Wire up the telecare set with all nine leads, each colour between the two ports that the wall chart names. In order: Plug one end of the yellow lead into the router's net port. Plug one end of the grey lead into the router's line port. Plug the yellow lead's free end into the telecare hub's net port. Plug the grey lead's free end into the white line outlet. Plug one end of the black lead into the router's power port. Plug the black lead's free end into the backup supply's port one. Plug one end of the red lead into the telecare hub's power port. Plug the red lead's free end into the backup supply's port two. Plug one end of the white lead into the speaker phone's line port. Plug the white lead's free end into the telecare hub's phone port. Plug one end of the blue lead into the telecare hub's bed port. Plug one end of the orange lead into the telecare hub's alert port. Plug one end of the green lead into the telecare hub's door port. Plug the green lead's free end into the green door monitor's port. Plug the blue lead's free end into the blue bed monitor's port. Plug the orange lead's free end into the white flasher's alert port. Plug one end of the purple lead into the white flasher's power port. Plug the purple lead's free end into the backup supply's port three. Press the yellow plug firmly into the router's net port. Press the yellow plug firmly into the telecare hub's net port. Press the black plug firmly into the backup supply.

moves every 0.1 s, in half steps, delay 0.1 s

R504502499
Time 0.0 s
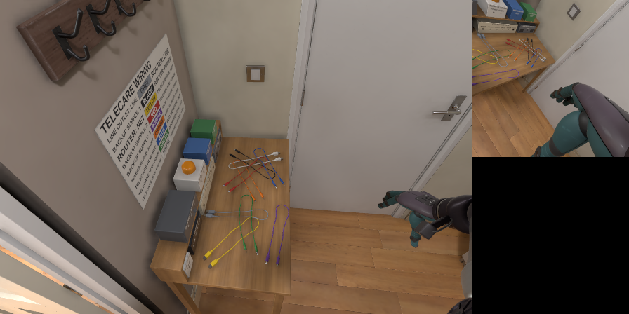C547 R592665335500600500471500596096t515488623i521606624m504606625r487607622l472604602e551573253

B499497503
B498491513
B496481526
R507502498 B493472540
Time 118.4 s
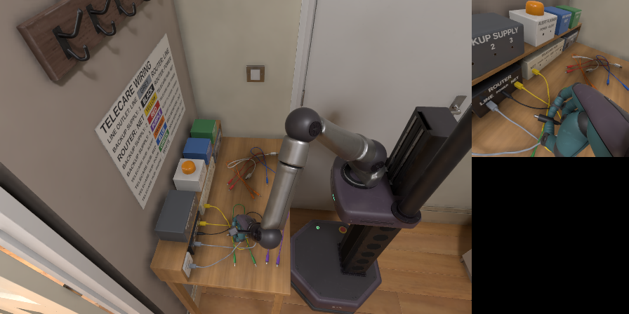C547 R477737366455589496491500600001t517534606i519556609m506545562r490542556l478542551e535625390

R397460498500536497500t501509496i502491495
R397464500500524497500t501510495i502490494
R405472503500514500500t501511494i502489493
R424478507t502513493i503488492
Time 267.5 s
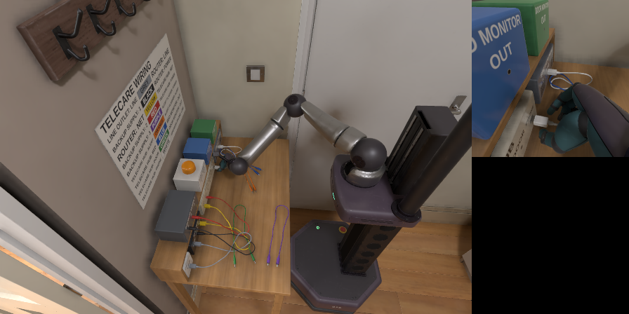C547 R459754466443581513523500597015t514526624i515568626m506543574r490540566l479539560e547673476

hold
Rt500504500i500494500
hold
Ri500494500
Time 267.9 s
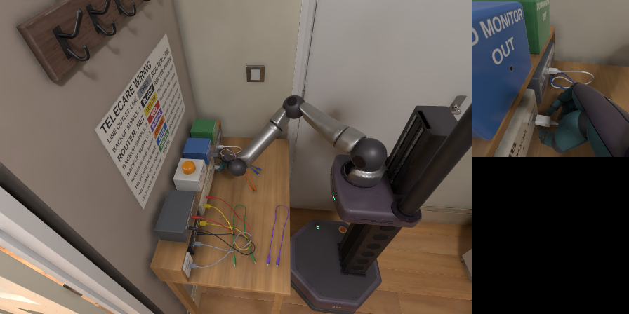C547 R458755466443581514524500597014t514526624i515567626m506543574r490540566l479539560e546674476

Rt501504501i501494500
Ri501494500
Rt500504500
Rt500506499i500499499
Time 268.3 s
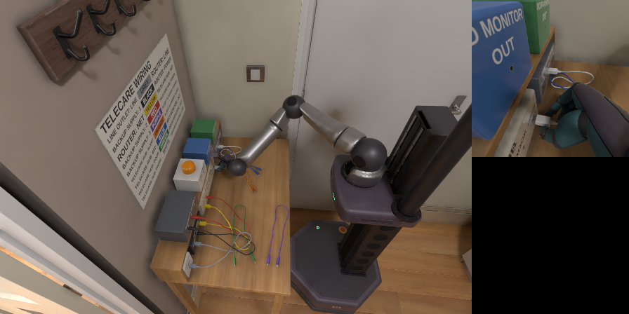C547 R458755466443581514524500597005t515531625i516560626m506543574r490540566l479539560e546674476

Ri501494498
Rt501511497i502486496m500500498r500500499l500501498
Rt502518494i504479493m500500497r500500497l500500497
Rt502520492i504477491m500500497
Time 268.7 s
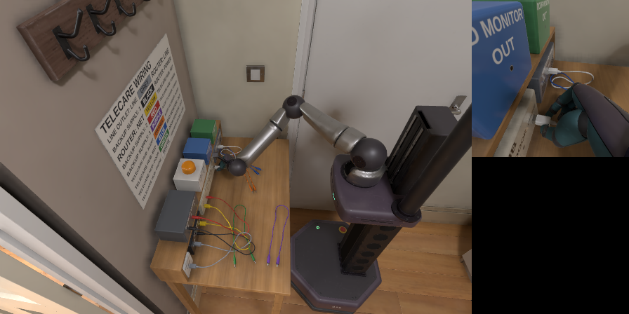C547 R458755466443581514524500597003t515533625i516559626m506543574r490540565l479539559e546674476

Rt502521492m500500497r500500497l501500497
R500498500i502477490m500500497r500500497
Ri504478491m500500497l501501498
Rm500500497r499500497l500500498
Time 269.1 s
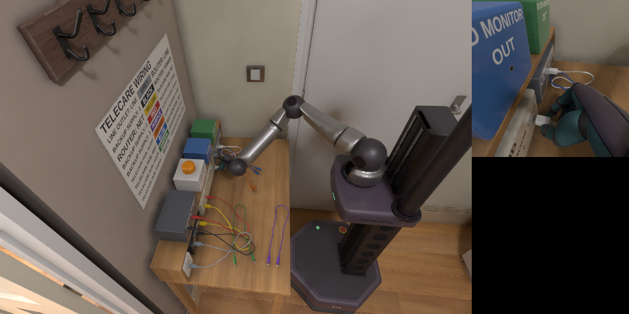C547 R458755466443581514524500597002t515534624i516558626m507544570r491540561l479539556e546674476

hold
Rm500500497r500501497l500500498
R499498499t504529487i506470485m500500497r500501498l500501498
R494498497t505534484i507465481m500500497
R490498496m500501498r500501499l500501499
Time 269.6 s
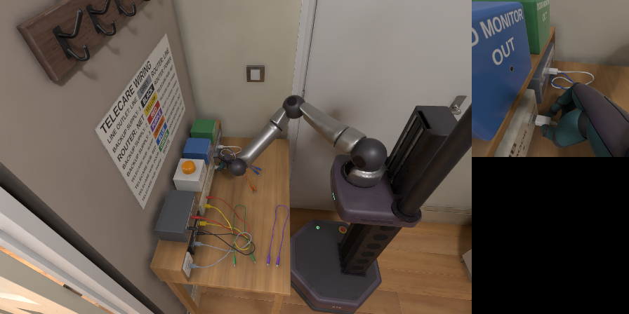C547 R458755466443581514524500597001t514535624i516558626m507544565r490541557l479540552e546674476

R486498497t506534484m500501498l500501499
R483498497i507464480r500501499
R480498498
R480498498
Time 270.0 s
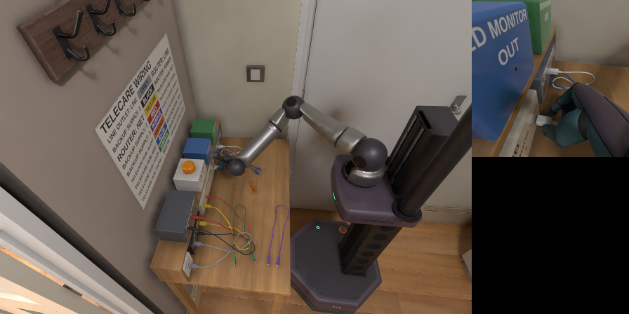C547 R457755467443581514524500597001t513535624i516558626m507545563r490542557l478541551e545674475

R483498497t508533484i507464480r499502499l500501500
hold
hold
R494498497
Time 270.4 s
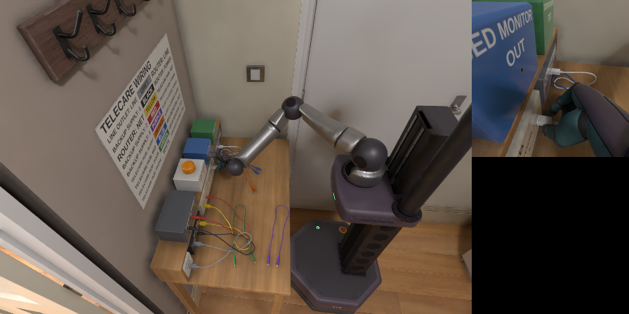C547 R456755467443581514524500597001t513536624i516559626m507545563r490543556l478542551e545674475

R499498496t506525490i505472487
R500498497t502509498i501490497
Rt500499500i500501500
Rt500497500i500503500
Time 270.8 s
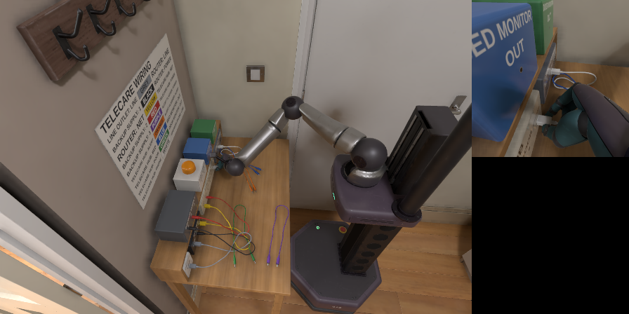C547 R456755466443581514524500597002t513535624i515560626m507545563r490543556l478542551e545674475

Rt500495499i500504499
Rt501489500i499509499m500499505r500498504l501498503
Rt501493500i499508498m500499504r500499503l500499503
Rt502496501i500504500m500499508r500498507l500499504
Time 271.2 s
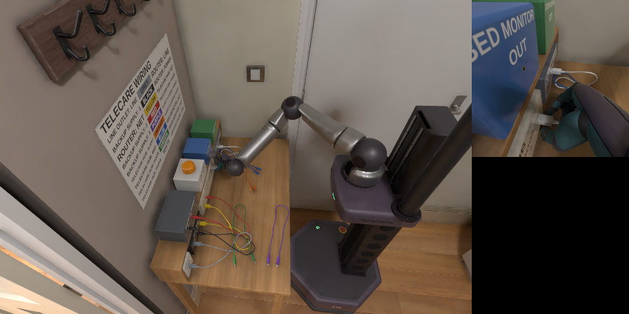C547 R455755466443581514524500597013t513527624i515567626m507544565r490542558l478541553e545674475

Rm500500504r500499504
R511488497i500498500r500500504l501498504
R524474495i500498500m500500502r500500502
R549462492r500500502l501499503
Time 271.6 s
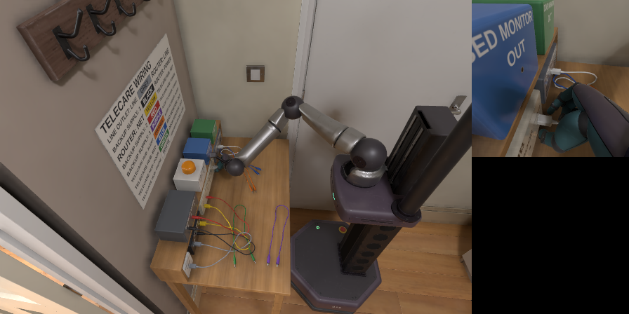C547 R456754466443581514524500597015t515526625i515569625m507544570r490541563l478539557e545674475

R575456492m499500502r500500502e547464532
R590454490m499500502r500500502e554464536
R595456491m500500502r500499501
R580462491m500500502
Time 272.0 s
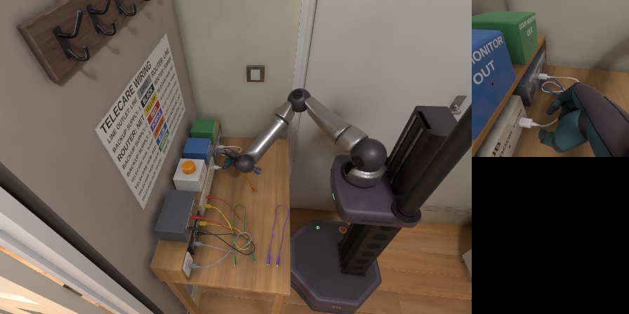C547 R468747464442581514524500597015t515526625i515568626m506543573r490541566l479539559e552668479

R562472490
R537484494
hold
hold
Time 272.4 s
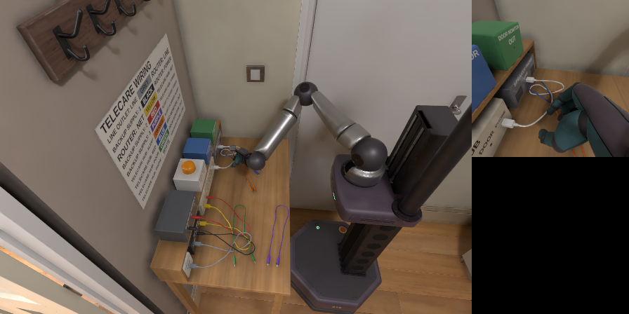C547 R478743463442581514524500597015t515526625i515568626m506543574r490540566l479539559e558663483

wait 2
Rt500496501i499505501
Rt500485502i499518502
R501498499t500472501i499529500
Rt501469498i501530497
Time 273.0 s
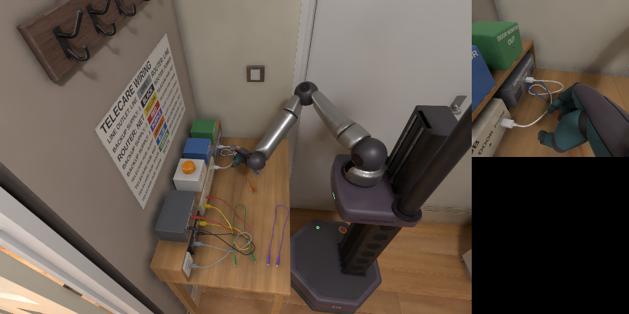C547 R478743463443581514524500597023t515521626i515575627m506543574r490540566l479539559e558663483

Rt500477496i501519496
Rt500488497
hold
hold
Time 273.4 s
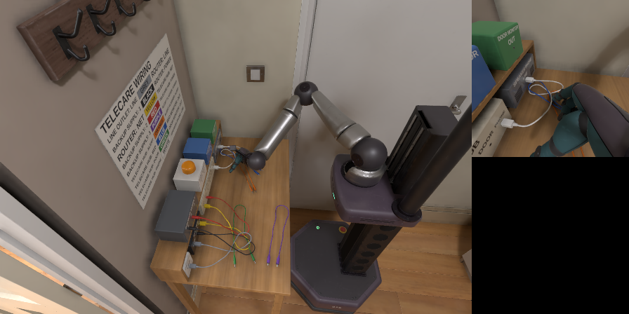C547 R478743463443581514524500597069t515489623i515603625m506543574r490540566l479539559e558663483

R513502504500490500500t500505502i500494501
R521506510500476500500t500512502i500488501
R530508518500452500500t500512501i500490500e584474534
R532506522499432499500t500511500e611466538
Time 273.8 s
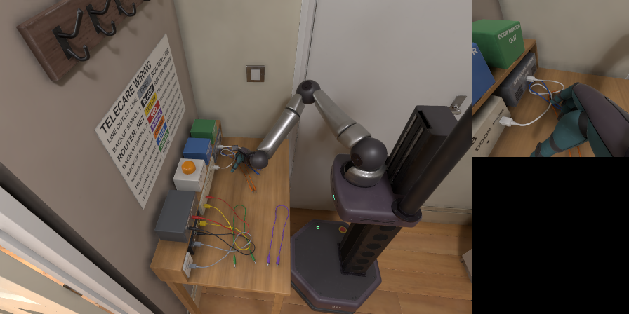C547 R480743464442581509516500599058t515495625i515592627m506543574r490540566l479539559e561662484

R533502523500416497500i500493489e635456536
R532500522500408497500t500503497i500489483e636452526
R530500521503404497500t501506493i501490484e628450515
R529498519503404497500t501511484i501491491e608452504
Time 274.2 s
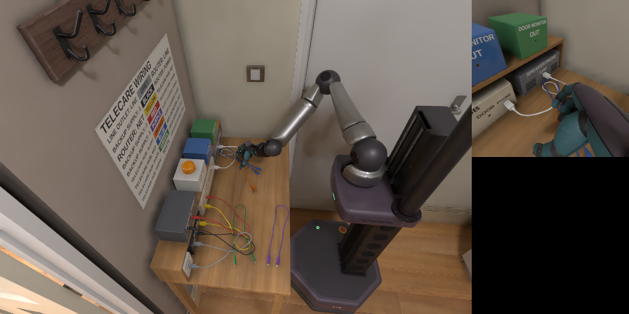C547 R484744467445582482470500595042t515504623i515580613m506543574r490540566l479539559e581655490

R527498518501404499500t500510484i501490497
R527498518501404499500t500510489i501488500
R524500518501404499500t501510496i501490500
R524500518503404500500t502512499i501495500
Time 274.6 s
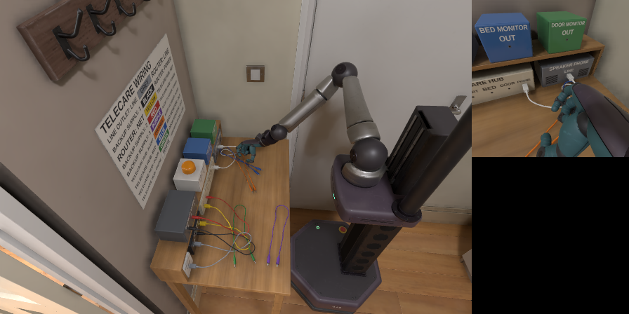C547 R489744469463583457424500565022t516518607i517567608m506543574r490540566l479539559e595648490

R523502517503404500500t501510500i500497500
R524502515503404500500
R523506514504406499500t499497499i500498499
R523508511504406499500t500502497i501492496m500500498r500500498l500500499
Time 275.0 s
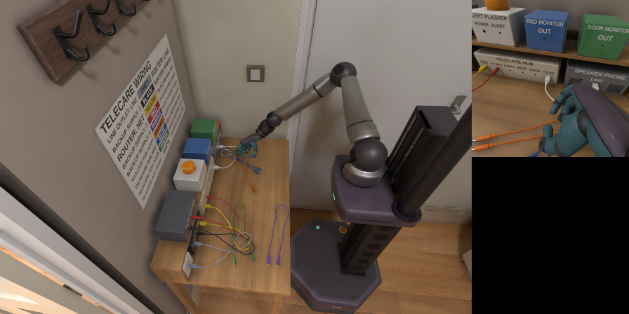C547 R493745471491584446401499516009t517529607i518564608m506543574r490540566l479539559e594647490

R521514510503406500500t500502500i500499500m500501500r500501500l500500501
R524518507503406500500i500502501m500500501r500500501l500500501
R524526504503406500500t501501500i500500501m500500501r500500501l501500500
R525534500503412500500t501500500i500502500l501500500
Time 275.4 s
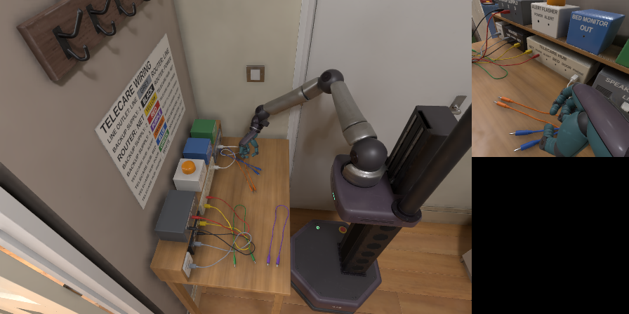C547 R498748473520585451407500462007t517530606i518562607m506543574r490540566l478539560e584655491

R523546494501434501500
R521548490500458500500t500500501
R514536491
R508518494
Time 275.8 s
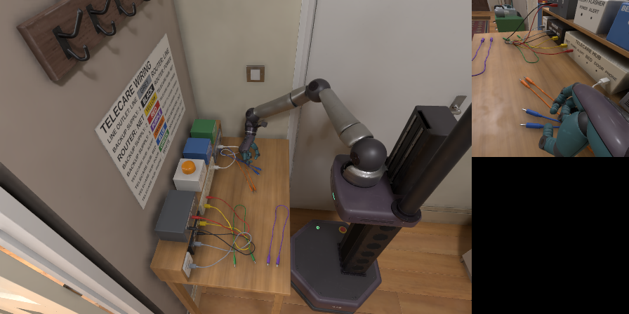C547 R502755473535585462427500431008t518531607i518563607m506543574r490540566l479539560e573664490

hold
hold
hold
R510506487501486501500
R518512476501476501500
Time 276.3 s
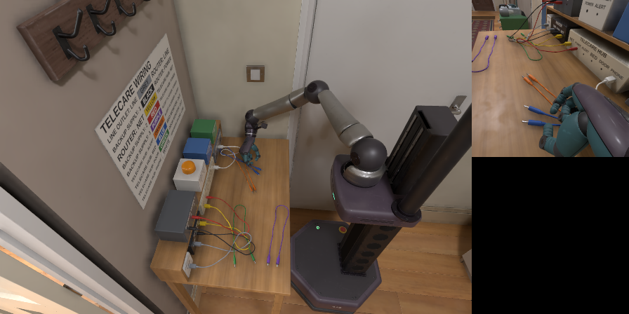C547 R503757473536585463428500430007t518531607i518563607m506543574r490540566l479539560e572666489

R526522470501476501500
R526526473
R526530478
R522530483
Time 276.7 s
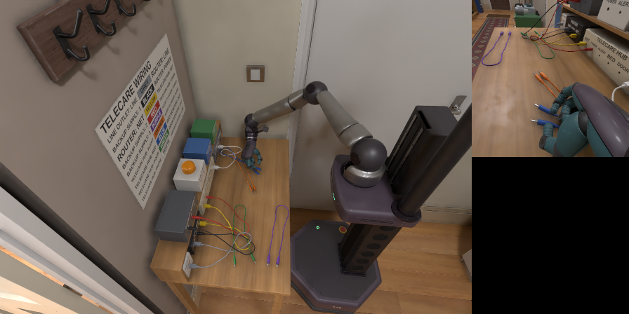C547 R507761469540586468437500422007t518531607i518563607m506543574r490540566l479539560e570667489

R514524488
R507516493
R500508500
R497508503i499501502
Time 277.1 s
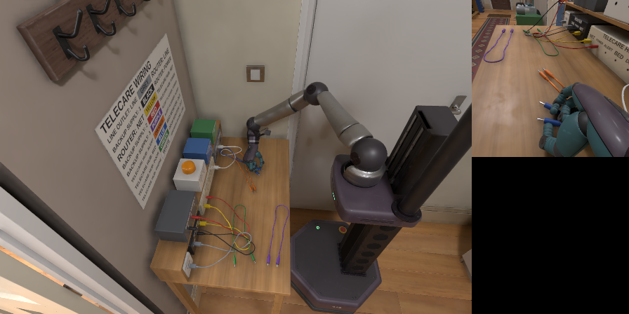C547 R508764467540586468437500422007t518531607i519562606m506543574r490540566l479539560e571668490

R494508506
R492508506t499505500i499498503
R494508506i499498502
Ri500497502
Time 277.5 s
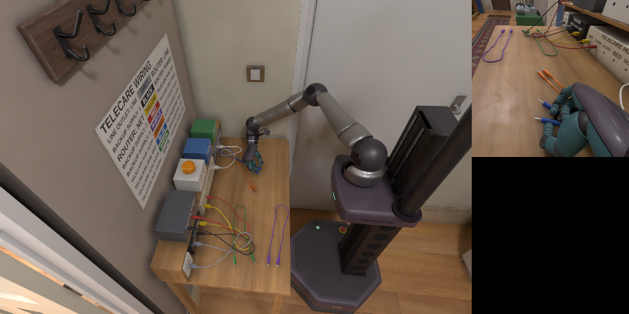C547 R507764468539586467437499422003t517533607i519559606m506543574r490540566l479539560e570669489

Rt500503500i500497502
Ri500497502
Rt500498499i499501501
Rt501502497i500498499m500500499r500500499l500500499
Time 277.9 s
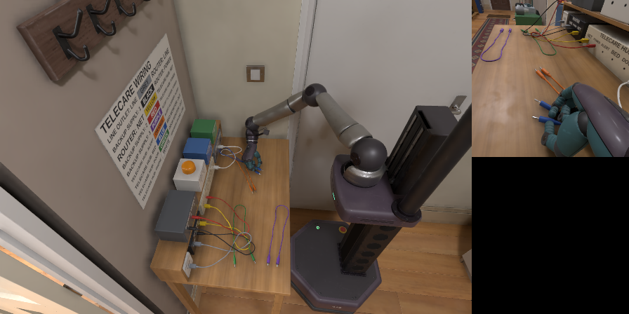C547 R507764468539586467437499422000t517535608i519556607m506543574r490540566l479539560e570670489

Rt501506496i501495498m500500497r500500497l500500497
Rt501509496i501494497
Rm500500497r500500497l501500497
Rm500500497r500500497l501501497
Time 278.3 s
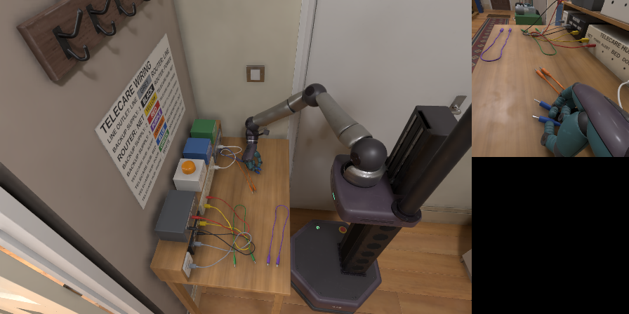C547 R507765468539586467437499422000t517535607i519555606m506543571r490540563l479539557e570670489

Ri501494498m500500497
Rm500500497r500500497l500500498
Rm500500497r500501497l500500498
hold
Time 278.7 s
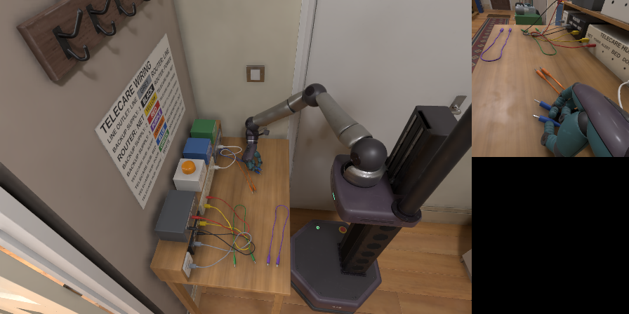C547 R507765468539586467437499422000t517535607i519555606m506543567r490540560l479540554e570670489

R504502499m500500497r500501498l500501498
R504500499
R507498501m500501498r500501498
R511498508
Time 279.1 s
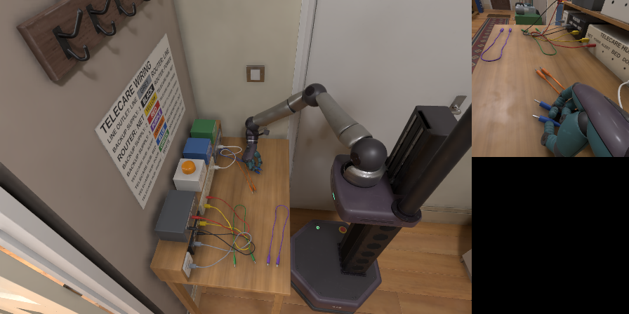C547 R507764468539586467437500422000t517535607i519555606m506543564r490541557l478541552e570669489

R516498515m500501499l500501499
R520500519m500501499r499501499
R519500518t501505498i501497499r500501500
Rt500499500i500500499m500499501r500500501l500499501
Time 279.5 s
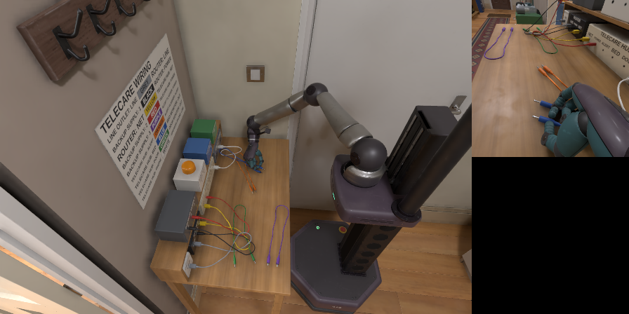C547 R509764471540586468437500422000t517535607i519555607m506545563r490542556l478542551e571669490

Rt500497500i500502500m500499501
Rt500495501i499504500r500499500
Rt500495500i499507501m500500503r500499502l501500502
Rt500498499m500500506r500500504l501498503
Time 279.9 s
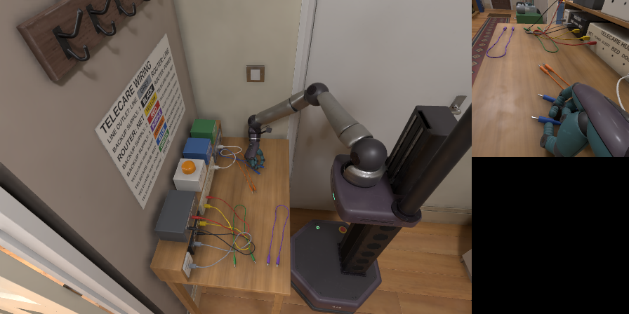C547 R510765472540586468437500422004t517531608i519558607m506544564r490542557l478540552e572669490

Rm500499507r500499504l501499505
Rm500500506
Ri500501500m500500504r500500502l500500503
Rr500500502
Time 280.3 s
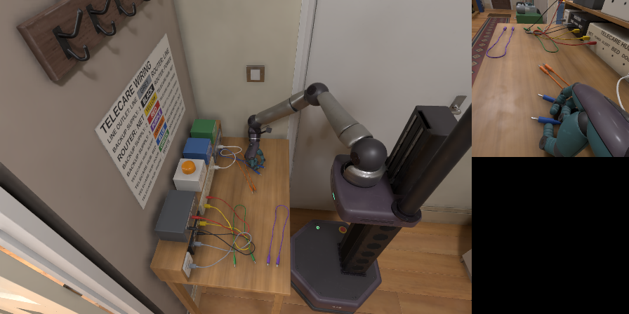C547 R510764472540586468437500422007t517530606i518563608m506543572r490540561l479539557e572669490

Rm500500502l500500502
Rr500500502
Rr500500502
Rr500500502l500500501
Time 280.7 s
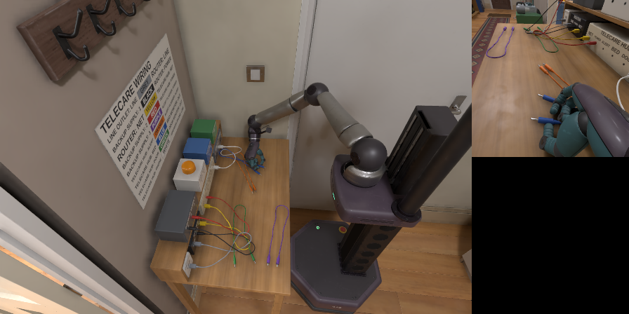C547 R510764472540586468437500422008t517530606i518563608m506543574r490541564l479539559e572669490

hold
Rr500500501
hold
hold
R503500497500490497500
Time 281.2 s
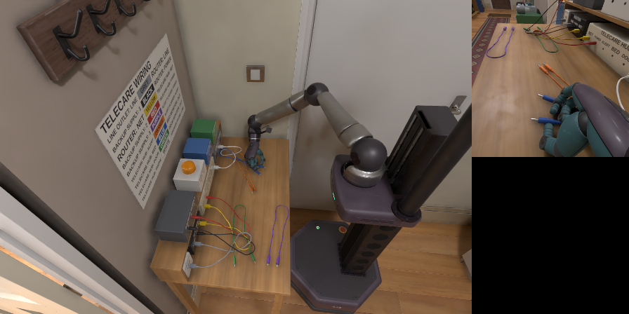C547 R510764472540586468437500422008t517530606i518563608m506543574r490540566l478539560e572669490

R506502497500482497500t500505500i500495500
R506502497500482497500
Ri500495500
R501498499500496500500i501495500
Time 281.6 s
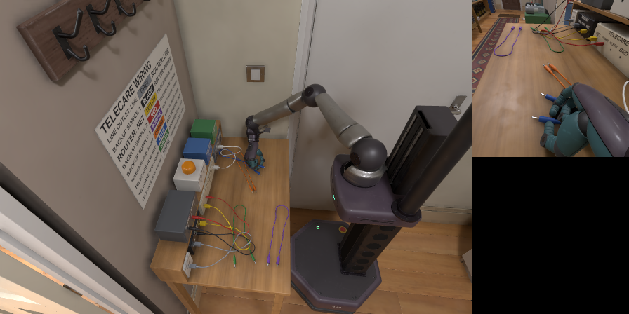C547 R511765472543585471443501418002t517534606i518559608m506543574r490540566l478539560e569670489

R501498499t500501500i501495500
Rt500501500i501495500
Rt500499499i500499499
Rt501504497i501495497m500500499r500500499l501500499
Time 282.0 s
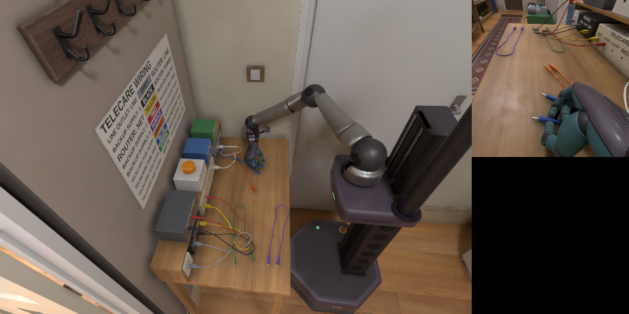C547 R511765472544585471444501417000t517535607i519555609m506543574r490540566l478539560e569670489

Rt501507496i501493495m500500497r500500497l501500497
Rt501509496i501492495
Ri501492496m500500497r500500497l501500497
Rt500506497i501494497m500500497r500500497l501500498
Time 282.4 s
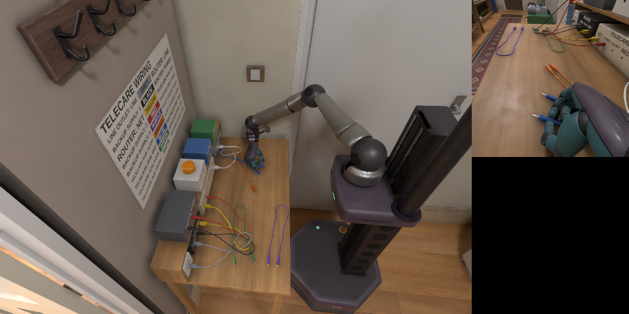C547 R511765472544585471444501417000t518535606i519555608m507544571r491540563l479539557e569670489

Rt500503498i501496498m500500497l500500498
R500490497t500505497i501494497m500500497r499500497l500500498
R499474496t500506497m500500497l500500498
R493456490500510500500m500500497r500501497l500501498
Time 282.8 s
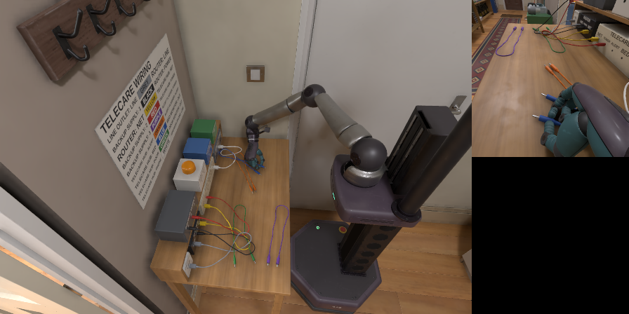C547 R511764472544585471444501417000t518535606i519555608m507544568r490540560l479539554e569670489

R484442485500528500500m500500497l500501498
R478446479500550500500m500500497r500501498
R476458476500564500500m500501498r499501499l500501499
R477476475500572500500t500507497i501493496r499501499l500501499
